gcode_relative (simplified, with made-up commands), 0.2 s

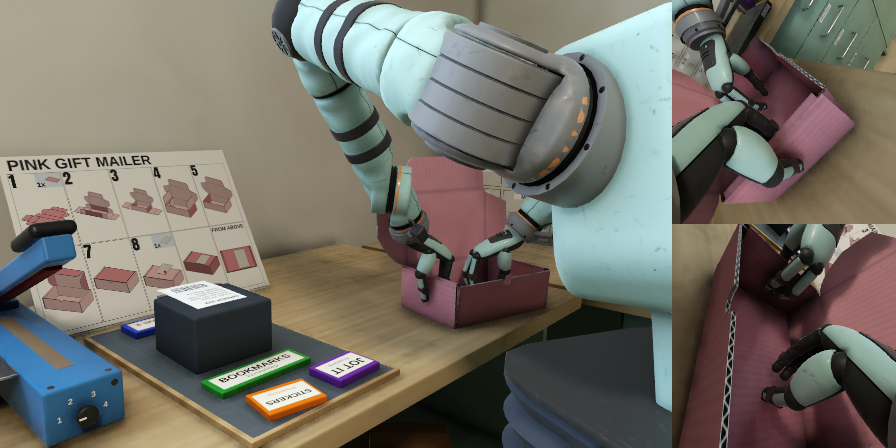R 503 -78 827, 8 3 -100, 41 91 6, 18, tips 12 23 105, 18 53 105, 4 53 105. L 472 50 839, 5 7 -100, -20 98 6, 4, tips 13 -27 103, 17 -43 104, 3 -44 103. Base. Camera -319 511 1118, 92 -34 -17, -34 -94 1

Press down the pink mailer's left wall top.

T1 G91 G1 X-4.1 Y0.9 Z19.5 A0.7 B-1.7 C3.4 S7.3
T1 M100 (thumb) 0.3 5.6 -1.0
T1 M100 (index) 0.0 -3.9 0.1
T1 M100 (middle) -0.2 -4.0 0.1
T2 G91 G1 X-0.4 Y-0.3 Z0.3 A0.0 B0.0 C0.0 S0.0
